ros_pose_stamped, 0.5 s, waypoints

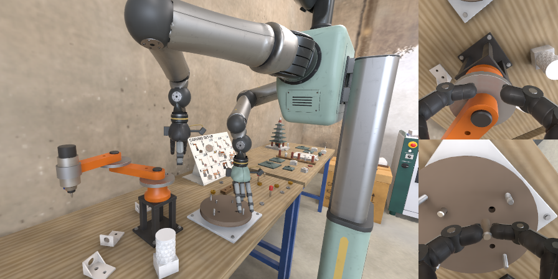R 252 129 103, 0 -1 -100, -75 66 0, 6, tips 0 -14 129, 23 93 137, 0 9 130, -23 93 137. L 389 333 272, 0 0 -100, -77 64 0, 23, tips 0 22 129, 23 -102 129, 0 -19 131, -23 -102 129. Base. Camera -128 801 496, 62 -76 -19, -77 -64 4
right_pose: {position: {x: 0.2522, y: 0.1294, z: 0.1029}, orientation: {x: 0.411, y: -0.911, z: 0.002, w: 0.003}}
right_gripper: {position: 0.0057}
right_thumb: {thumb_x: 0.0000, thumb_y: -0.0141, thumb_z: 0.1287}
right_index: {index_x: 0.0230, index_y: 0.0930, index_z: 0.1372}
right_middle: {middle_x: 0.0000, middle_y: 0.0092, middle_z: 0.1305}
right_ring: {ring_x: -0.0230, ring_y: 0.0930, ring_z: 0.1372}
left_pose: {position: {x: 0.3895, y: 0.3326, z: 0.2717}, orientation: {x: -0.424, y: 0.905, z: -0.002, w: 0.001}}
left_gripper: {position: 0.0232}
left_thumb: {thumb_x: 0.0000, thumb_y: 0.0216, thumb_z: 0.1289}
left_index: {index_x: 0.0230, index_y: -0.1019, index_z: 0.1294}
left_middle: {middle_x: 0.0000, middle_y: -0.0194, middle_z: 0.1307}
left_ring: {ring_x: -0.0230, ring_y: -0.1024, ring_z: 0.1294}
base: {forward: 0.0000, left: 0.0000, turn_left: 0.000}

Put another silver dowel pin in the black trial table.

right_pose: {position: {x: 0.2511, y: 0.1383, z: 0.0705}, orientation: {x: 0.423, y: -0.906, z: -0.001, w: 0.001}}
right_gripper: {position: 0.0000}
right_thumb: {thumb_x: 0.0000, thumb_y: -0.0116, thumb_z: 0.1273}
right_index: {index_x: 0.0230, index_y: 0.0930, index_z: 0.1374}
right_middle: {middle_x: 0.0000, middle_y: 0.0045, middle_z: 0.1278}
right_ring: {ring_x: -0.0230, ring_y: 0.0930, ring_z: 0.1374}
left_pose: {position: {x: 0.3899, y: 0.3322, z: 0.2715}, orientation: {x: -0.425, y: 0.905, z: -0.009, w: 0.004}}
left_thumb: {thumb_x: 0.0000, thumb_y: 0.0213, thumb_z: 0.1288}
left_middle: {middle_x: 0.0000, middle_y: -0.0196, middle_z: 0.1307}
left_ring: {ring_x: -0.0230, ring_y: -0.1025, ring_z: 0.1297}
base: {forward: 0.0003, left: -0.0003, turn_left: 0.001}
